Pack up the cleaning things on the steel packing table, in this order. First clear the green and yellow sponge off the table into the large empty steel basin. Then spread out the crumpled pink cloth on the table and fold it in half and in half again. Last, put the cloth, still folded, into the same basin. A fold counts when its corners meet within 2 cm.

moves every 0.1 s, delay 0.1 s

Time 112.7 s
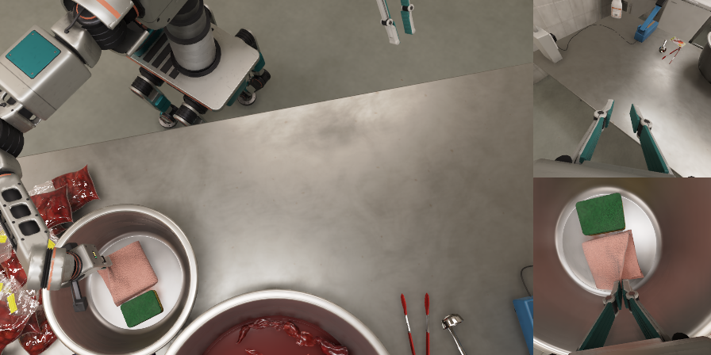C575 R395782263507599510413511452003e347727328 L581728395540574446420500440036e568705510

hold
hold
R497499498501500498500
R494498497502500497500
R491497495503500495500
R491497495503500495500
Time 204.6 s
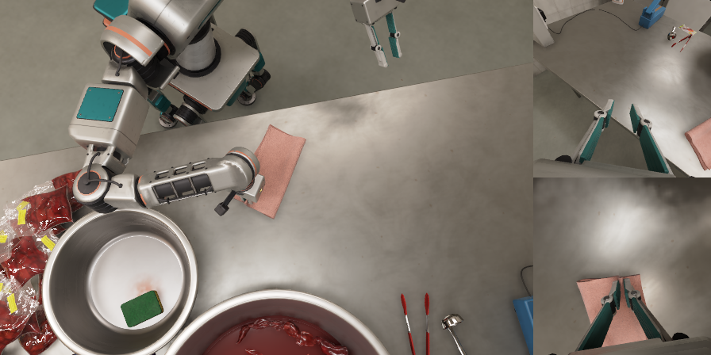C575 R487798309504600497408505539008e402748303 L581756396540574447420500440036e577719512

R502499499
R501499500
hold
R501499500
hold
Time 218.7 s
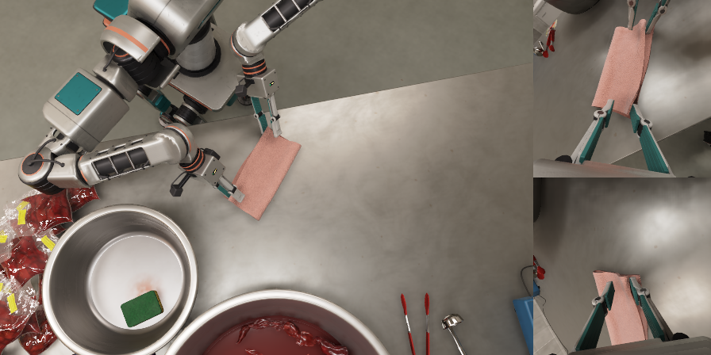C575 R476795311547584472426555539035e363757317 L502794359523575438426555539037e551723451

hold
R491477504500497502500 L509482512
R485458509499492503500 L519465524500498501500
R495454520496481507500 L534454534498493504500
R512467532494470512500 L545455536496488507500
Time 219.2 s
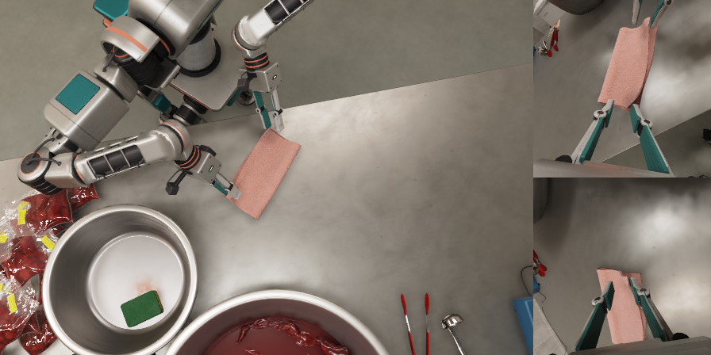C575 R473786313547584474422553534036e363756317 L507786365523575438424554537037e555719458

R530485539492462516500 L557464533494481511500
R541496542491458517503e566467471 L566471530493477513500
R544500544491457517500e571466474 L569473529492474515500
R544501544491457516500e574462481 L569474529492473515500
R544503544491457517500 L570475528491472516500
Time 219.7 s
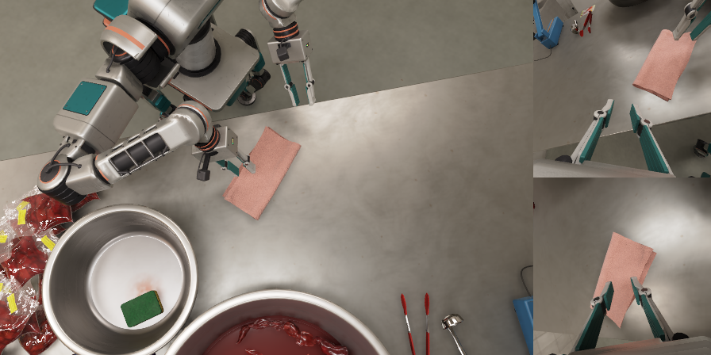C575 R486783329538592488408535482039e386745307 L530773377528573438410542508037e569718479

R544503543492457517500 L571476527491472516500
R543502543491457517500 L570476528491472515500
R543503543492457516500 L570476528491472515500
R544504543492457516500 L570476528492472515500
R542503541492459515500 L570476528491472515500
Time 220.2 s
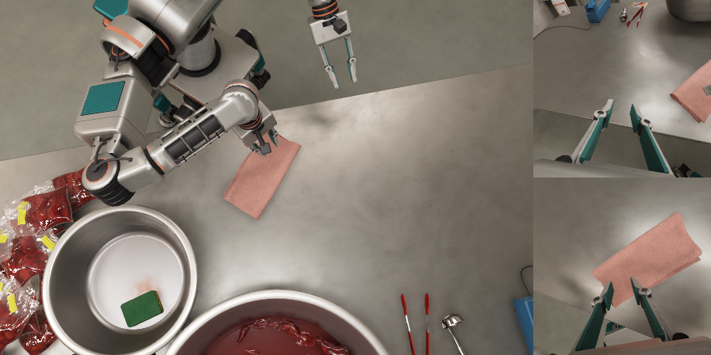C575 R506784347519598494433508426039e419731306 L561763388536573442408518466037e577723498

R531502531494470511500 L570475528491472515500
L566477527492473515500
R507500507499493502500 L548483519494480511500
L527490511
R500500500500499500500
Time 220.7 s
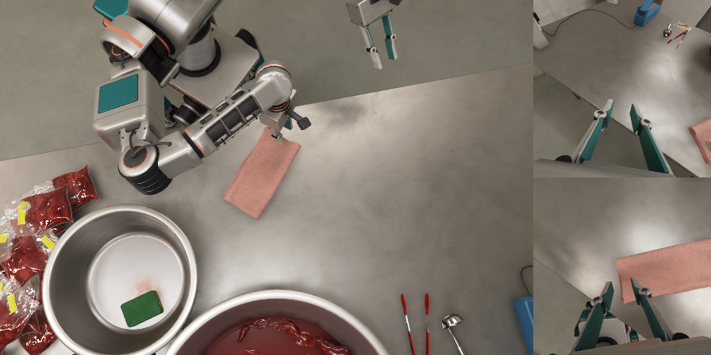C575 R512784353512599493449500414039e434726310 L580756396539574446419500441037e579725510

hold
L501500500
R500500500
R500502501499500500496
R500514504495501503500
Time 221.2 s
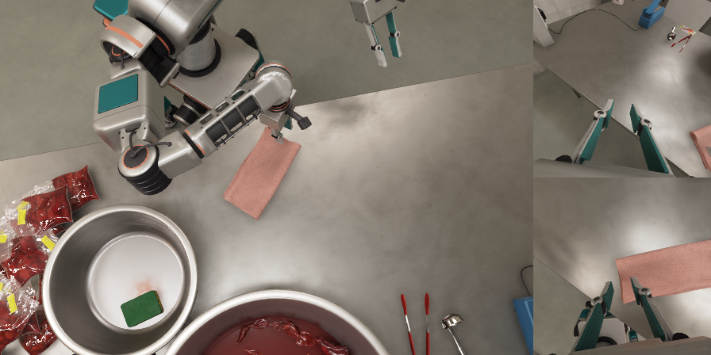C575 R512784353512599493450500414039e434726310 L581756396540574446420500440037e579725510

R500527506491502505500
R500533507490502506500e528497510
R500531505
R500527503496501502500
R499523501
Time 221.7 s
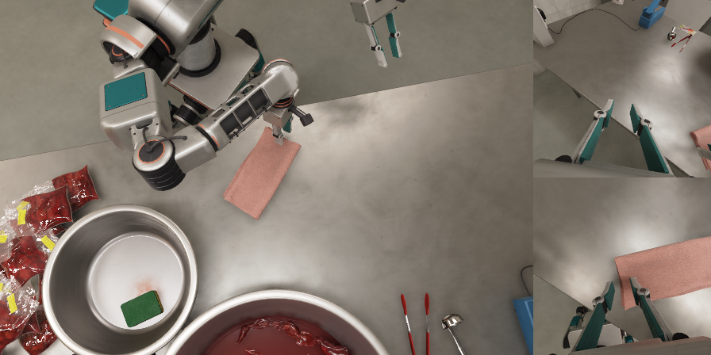C575 R512796355506598483448488415035e442726313 L581756396540574446420500440037e579725510

R499516499
R498509497500500500488
R497503495
R496503493500500500476
R496502492
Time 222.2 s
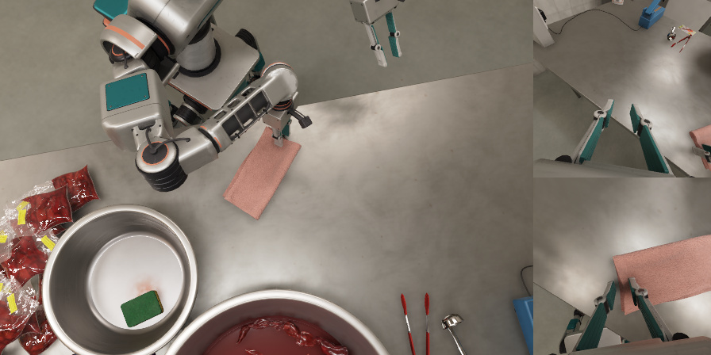C575 R511798354506598483448488415011e442728312 L581756396540574446420500440037e579725510

R496501493500500500494
R497502495500500500495
R498503496
hold
R499504499
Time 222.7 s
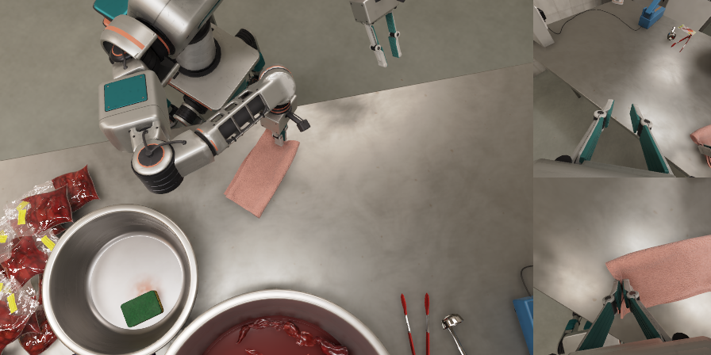C575 R510798352506598483448488415005e440728311 L581756396540574446420500440037e579725510

R499504499500501501490
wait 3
R499503499500500500500
hold
hold
R497488496503500498500
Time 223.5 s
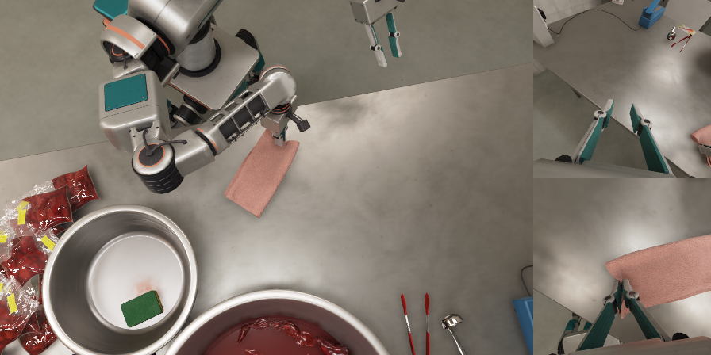C575 R510798352506598482448488416004e440728311 L581756396540574446420500440037e579725510

R495473493507500497500
R491461486509500495500
R488456480511500494500
R484459473511500493500
R481464467511500493500
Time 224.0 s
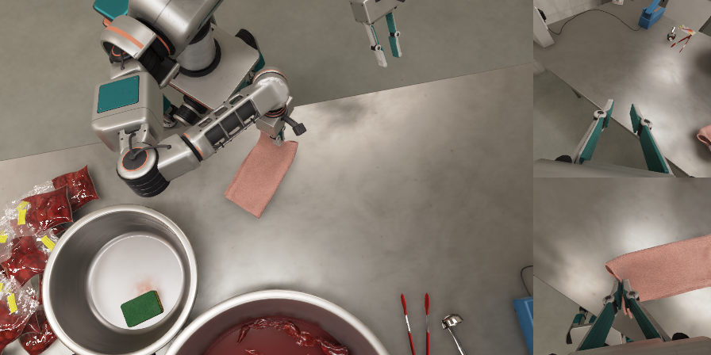C575 R507787348511599491447499415004e427728308 L581755396540574446420500440037e579725510

R477471461511500494500
R474475457510500494500
R472482454511500494500
R471489451511500494500
R471497451511500494500
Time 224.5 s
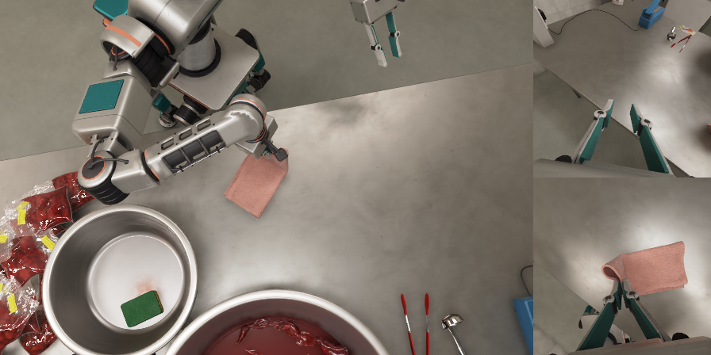C575 R498777333520598506448516416004e404734306 L581756396540574446420500440037e579725510

R472504452510500494500
R474512455510500494500
R476519459510500493500
R478526464511500493500
R481531470511500493500
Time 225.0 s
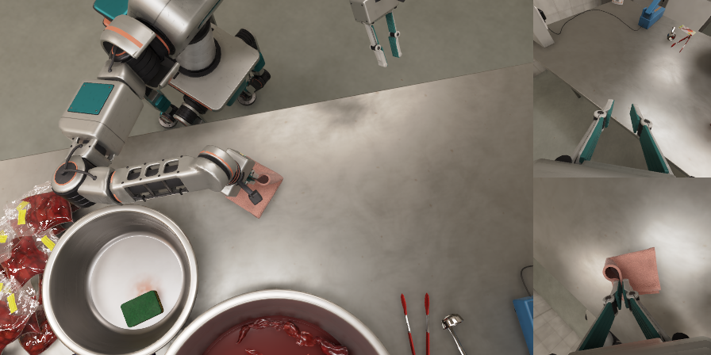C575 R487781314529593521451534420004e387745307 L581756396540574446420500440037e579725510

R486536477510501494500
R490537484510501494500
R495529490
R497517495504500497500
R499507498
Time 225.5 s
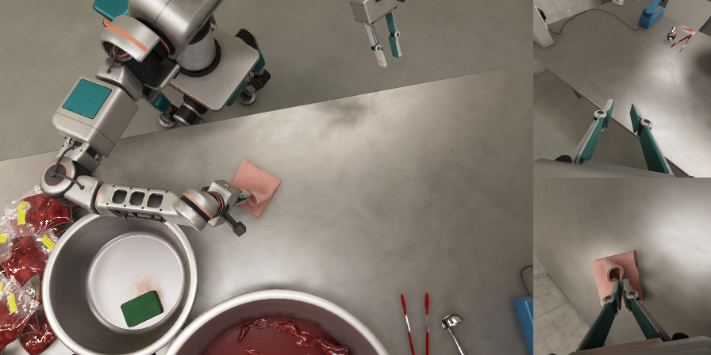C575 R483792307536588532453546425004e379751309 L581756396540574446420500440037e579725510

hold
hold
hold
R502486503501500500500
R505471507
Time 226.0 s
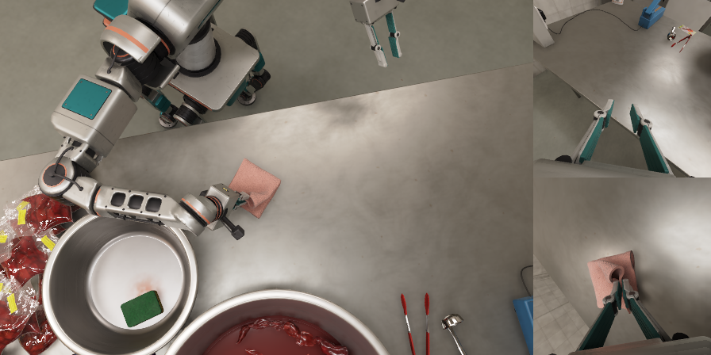C575 R482793307536588532454547425004e379752309 L581756396540574446420500440037e579725510

R509457513499500501500e512483496
R512452518497500502500
R512455519496500503500
R510462516
R505478508
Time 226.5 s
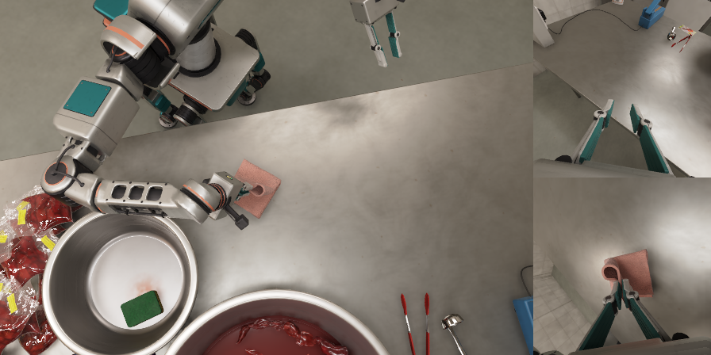C575 R486776313534589529453543423004e385745307 L581756396540574446420500440037e579725510

R500493500501500499500
R493512490505500497500
R489527483508500495500
R486538479510500494500
R486542479511500493500
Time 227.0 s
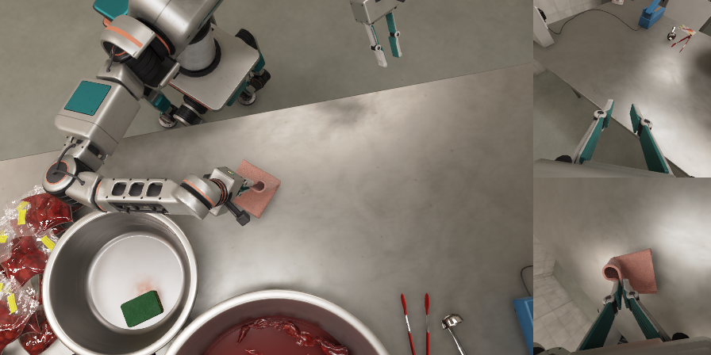C575 R485778311537587533454548425004e382748308 L581756396540574446420500440037e579725510

R488540482510500493500
R491534486509500494500
R494525490507501495500
R497517494
R498509497
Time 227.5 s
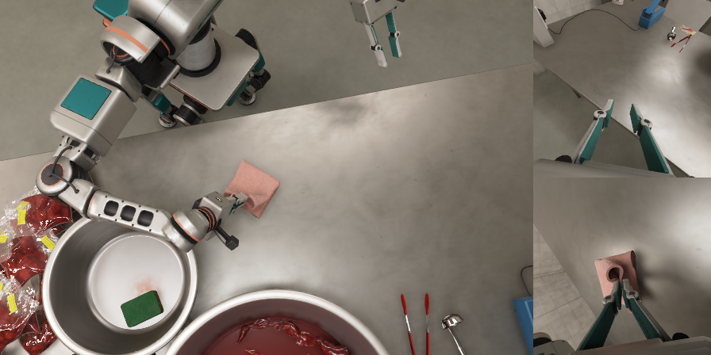C575 R481792305544579544458561432004e376753310 L581756396540574446420500440037e579725510

R499505499501500499500
hold
hold
R500500500
hold
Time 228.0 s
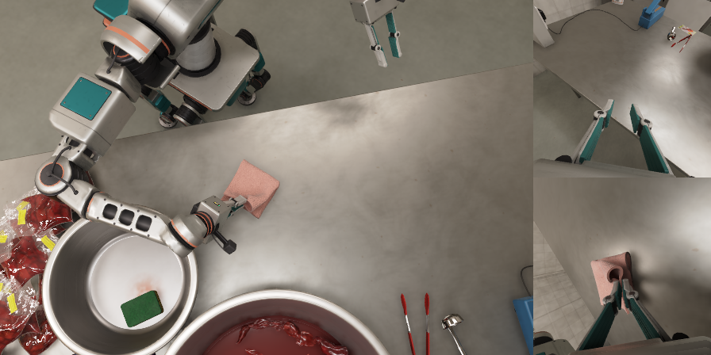C575 R481794304544578544459562433004e376754310 L581756396540574446420500440037e579725510

R501497501
R504487506498500502500
R509474512495500503500
R514460519491500506500
R516452523488500508500
R516452524487500508500e528473492
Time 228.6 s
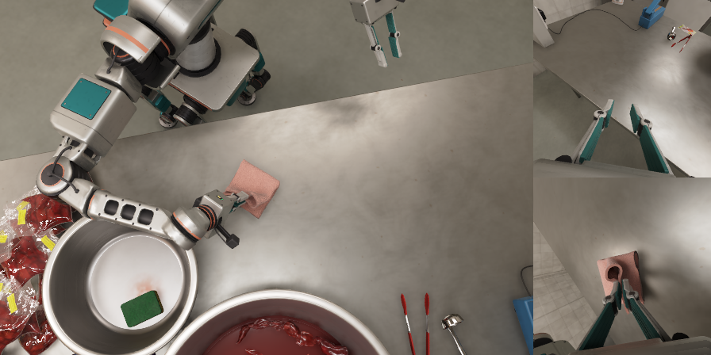C575 R483786308541582540456556430004e380750309 L581756396540574446420500440037e579725510

R514459521488500508500
hold
R502492504497500502500
R496513493503500498500
R491528486507499496500
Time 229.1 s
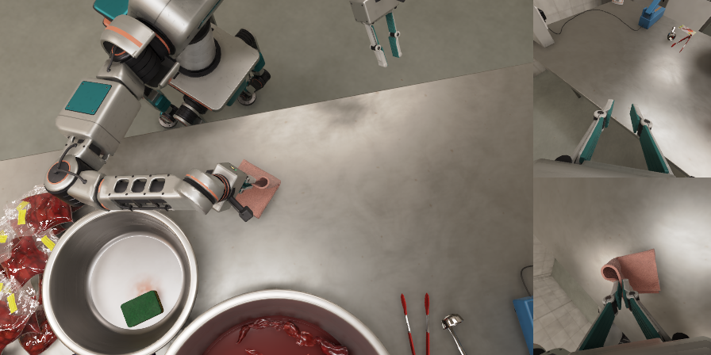C575 R487774314535589529452544424004e386744307 L581756396540574446420500440037e579725510

R488538482510500494500
R487542481510500493500
R489539483510501493500
R491534487509500494500
R494525491507500496500
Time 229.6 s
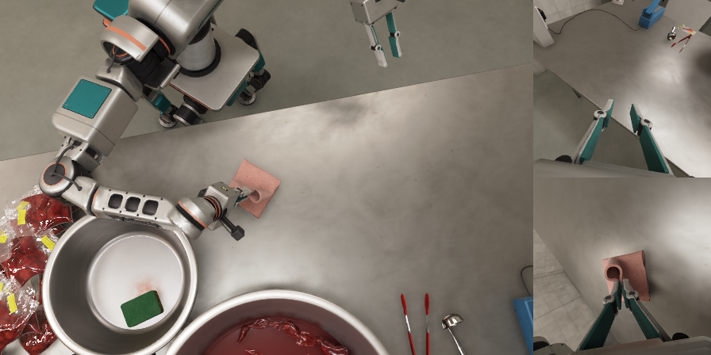C575 R483788308541582540457556430004e378752309 L581756396540574446420500440037e579725510

R496518495505500497500
R498510497
hold
hold
hold
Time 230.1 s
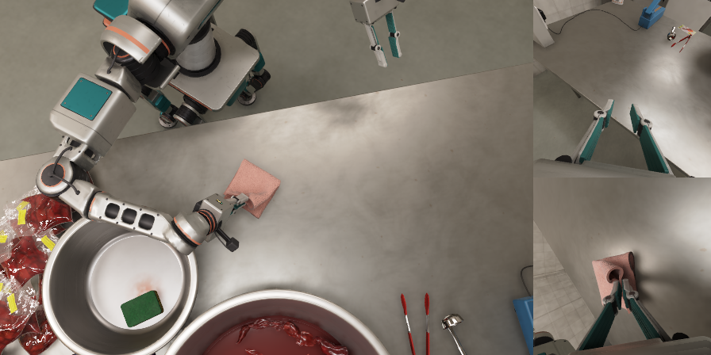C575 R482794306544578545459562433004e377753310 L581756396540574446420500440037e579725510

hold
R500500500500500500511
hold
hold
hold
hold
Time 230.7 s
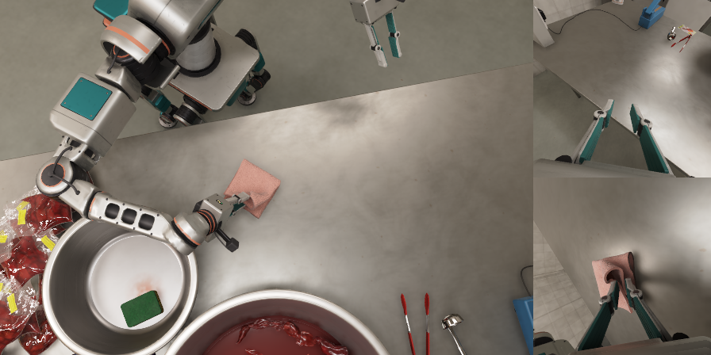C575 R482794306544578545459562433015e377753310 L581756396540574446420500440037e579725510

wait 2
R499500499
R499499498
R498498498499500500500
R497495497498500501500
R494491495497500502500
R492485492496500503500
R490480489495500504500
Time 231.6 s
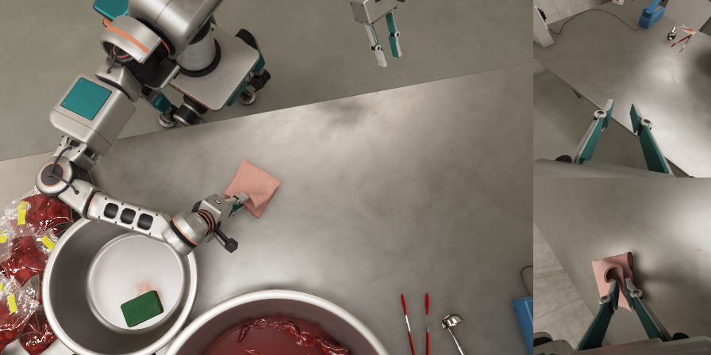C575 R480791304543580543458559431015e376753310 L581756396540574446420500440037e579725510

R490482489495500503500
R493487493
R496494496498500501500
R499498499
hold
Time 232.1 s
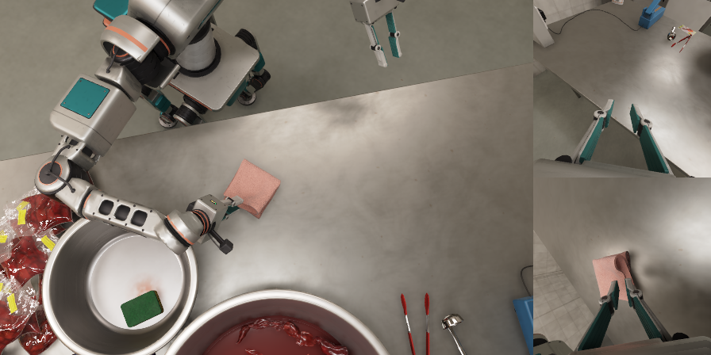C575 R478787301541583539456555429015e377752310 L581756396540574446420500440037e579725510

hold
hold
R498488504498513505503
R497478509496527509512
R496476515494538513500
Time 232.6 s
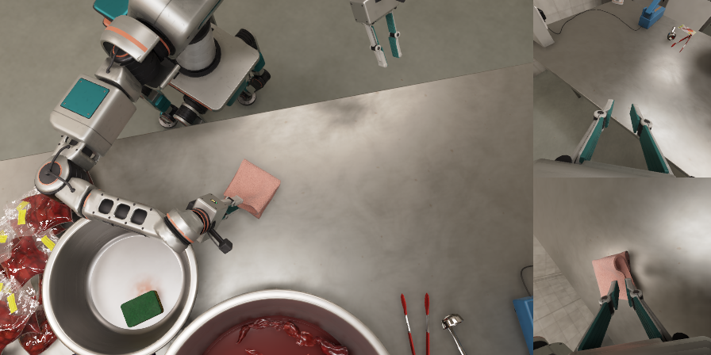C575 R477784302541585534447552433015e376752311 L581756396540574446420500440037e579725510

R495482519493543514522
R496493521493544515500
R496499522494545515531
R496501523494545515500e517486493
R496501523494545515510e525479491
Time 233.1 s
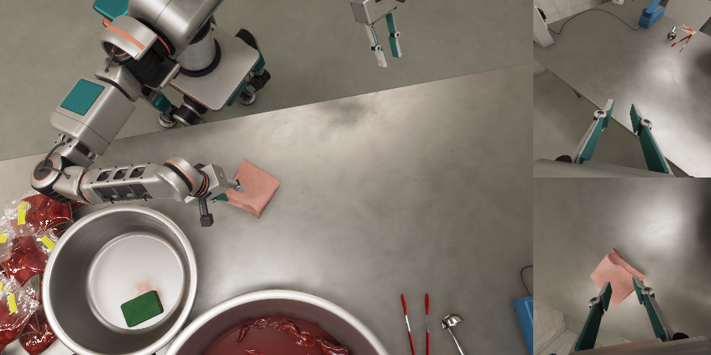C575 R476780310533594503410533472046e376750311 L581756396540574446420500440037e579725510

R496502523493545515500e533474489
R496503522494543514500
R497502517495532511500
hold
hold
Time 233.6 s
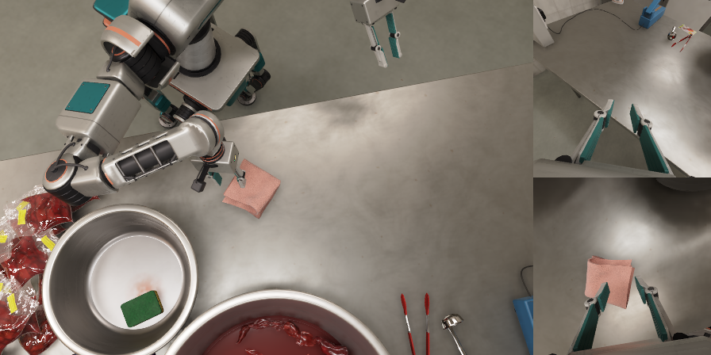C575 R475781318514598484403516518056e388741307 L581756396540574446420500440037e579725510

R499500501
hold
hold
R484510482505505504500
R469521466509509508500
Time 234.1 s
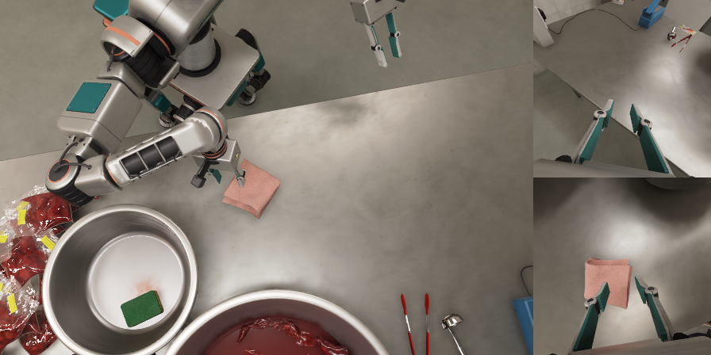C575 R474781317512598484403515521056e388741307 L581756396540574446420500440037e579725510

R461532457511512511500
R464538461510511510500
R476538475506508508500
R487537488
R495527498501502502500
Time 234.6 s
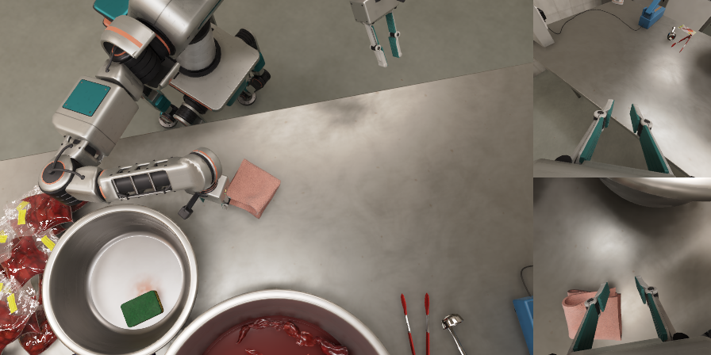C575 R462794305499600495406501534056e381748309 L581756396540574446420500440037e579725510

R499516505
R500506508
R501501509
R500500509
R501500508
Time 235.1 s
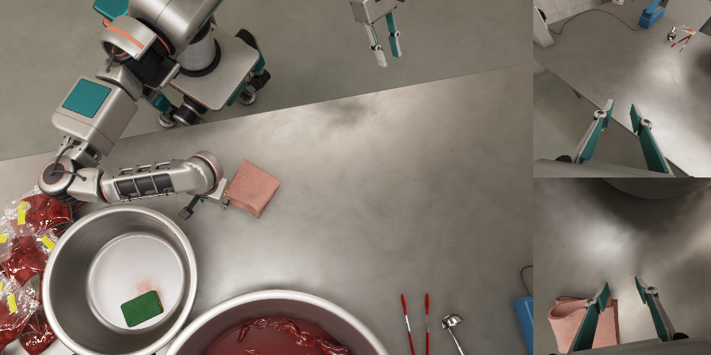C575 R462798307498600495406500535056e380749309 L581756396540574446420500440037e579725510

hold
R500500503
hold
hold
hold
R500486499
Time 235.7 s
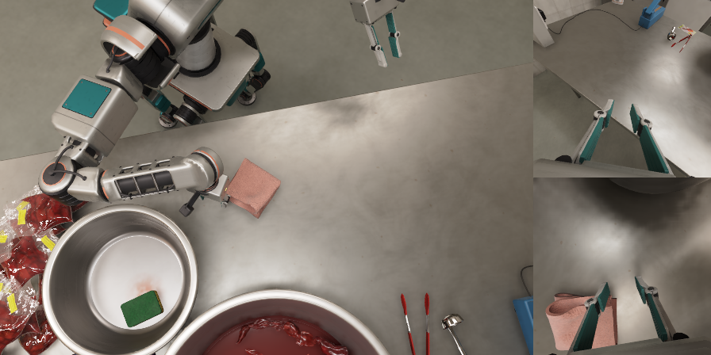C575 R462798309498600495406500535056e380749309 L581756396540574446420500440037e579725510

R501472498499499500500
R509461504497497497500
R519459513494494494500e513481497
R531463526491490491500e518479497
R538470533489488489500
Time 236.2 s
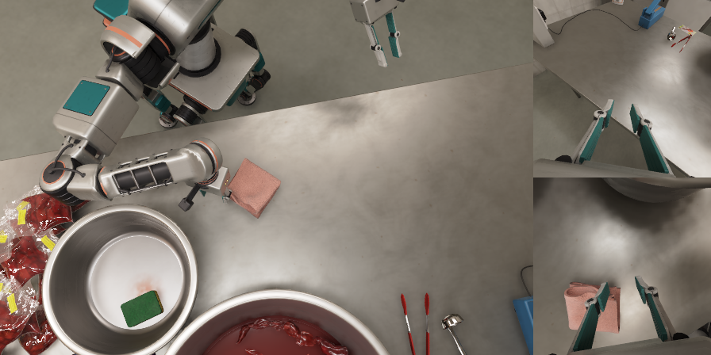C575 R466786311504599490405506530056e384744308 L581756396540574446420500440037e579725510

R532480528491490491500
hold
hold
hold
hold
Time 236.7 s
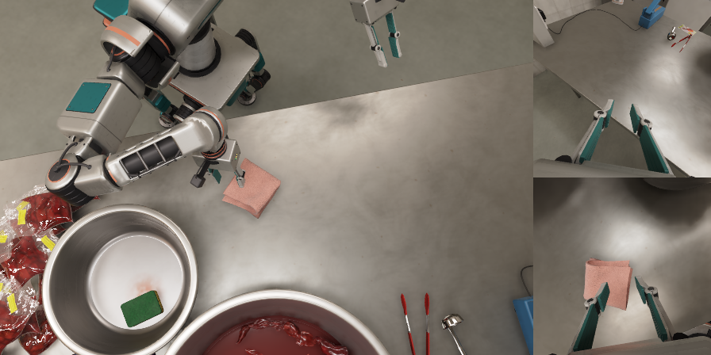C575 R474781318512598483403516520056e389741307 L581756396540574446420500440037e579725510

hold
R500502496503486498497
R500504492506473495495
R499506488509462493500
R498506486510458492494
R499507486510457492500
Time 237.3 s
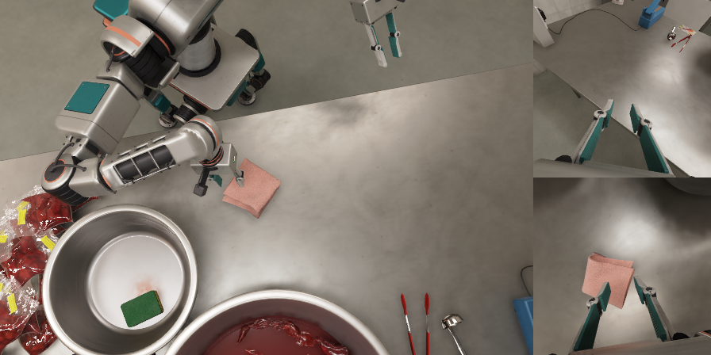C575 R474782316520598494402520495049e381746309 L581756396540574446420500440037e579725510

R499507486509457492500
R498507486509457492500
R498507486509456491495
R498507487510456491500
R498508487510456492500e512497495
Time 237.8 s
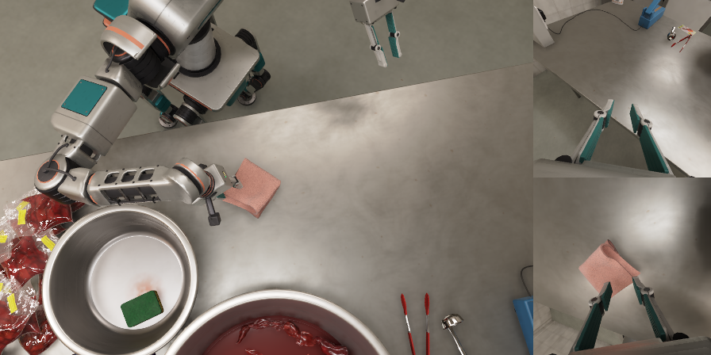C575 R474785310526594520423533446044e378750310 L581756396540574446420500440037e579725510

R498512488509458492500e516495494
R498517489508462493500
R499524493505473494500
R500528498503484497500
R501523503
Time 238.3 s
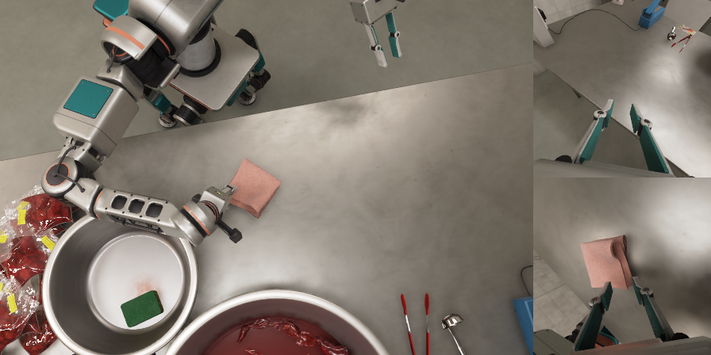C575 R473791306519589543461546421044e383749308 L581756396540574446420500440037e579726510

R503513506
R503505507
R503500507
R503497506501500499500
R502494505502500499500
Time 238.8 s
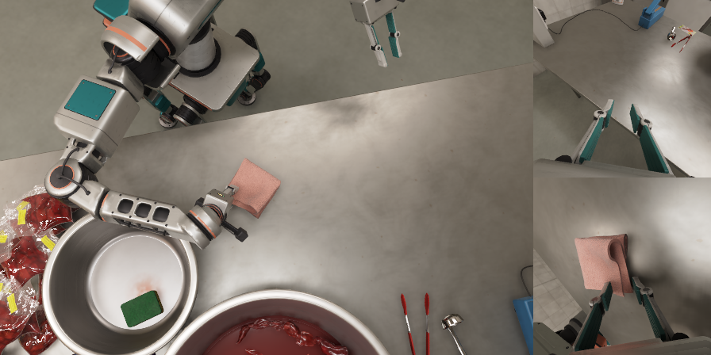C575 R474795309518588544464547420044e384750307 L581756396540574446420500440037e579725510

R502492503503500498500
R501491502504500498500
R501490502505500497500
R500491502506500498500
R500494501
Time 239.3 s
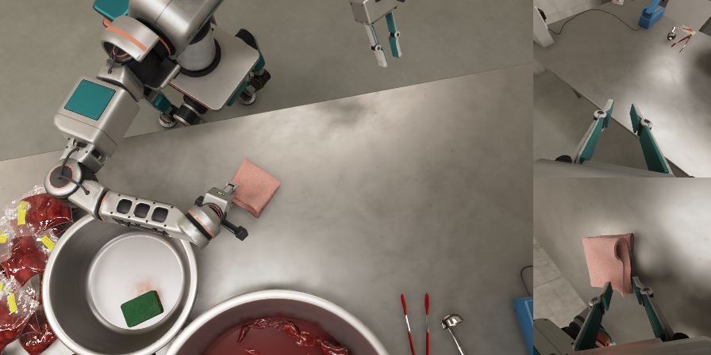C575 R474792310520586548465552422044e383750307 L581756396540574446420500440037e579725510

R500497501503500499500
hold
hold
hold
R502503503495500502500
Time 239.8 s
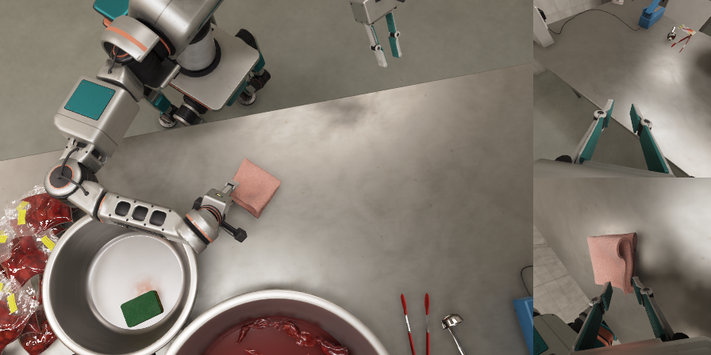C575 R474791310521584550466555423044e383750308 L581756396540574446420500440037e579725510

R503506506489500505500
R504509507485500507500
R503509507483500507488
R502508504485500506500
R501507502488500505476
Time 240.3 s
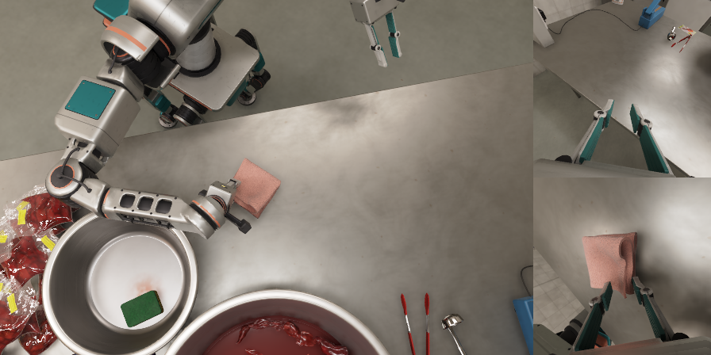C575 R476794312514592535462538416032e385749307 L581756396540574446420500440037e579725510

R500506500492500503500
R499505499496500502500
R499504499
hold
hold
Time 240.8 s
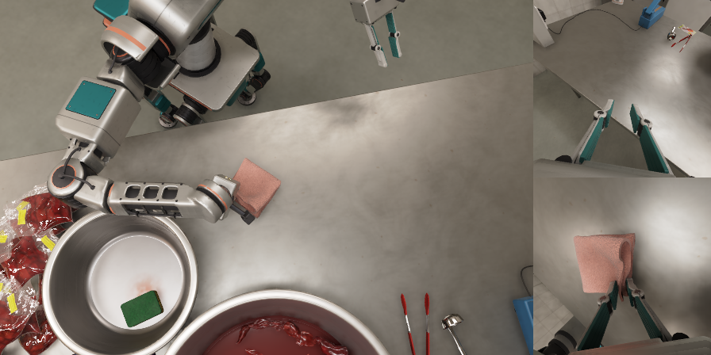C575 R475796312511595529461531413020e386748307 L581756396540574446420500440037e579725510

R500501500500500500490
R500501500500500500490
R500501500500500500490
R500501500500500500494
R500500499500500500495
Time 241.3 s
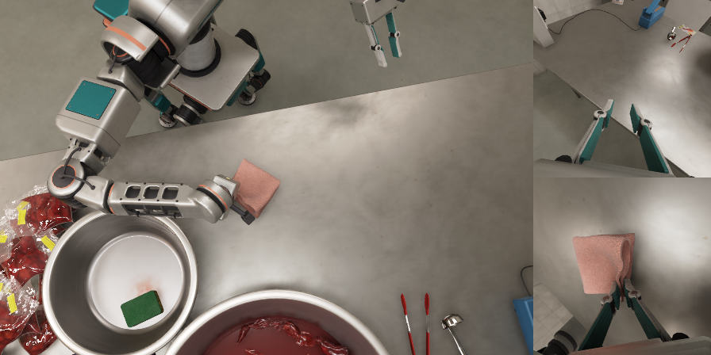C575 R475796312511595529461531413007e386748307 L581756396540574446420500440037e579725510

hold
hold
R500500500
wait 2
R502491503502500499500
R503481505504500498500
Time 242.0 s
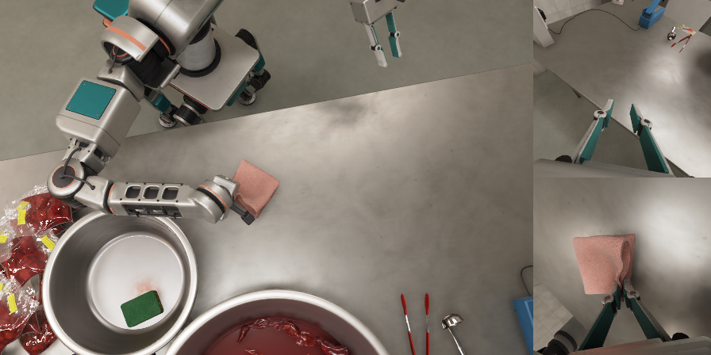C575 R475796312511595529461531413006e386748307 L581756396540574446420500440037e579726510

R506469510507501497500
R509464515509502496500
R511464519510503496500
R512468521509503496500e503492500
R510477518508503497500
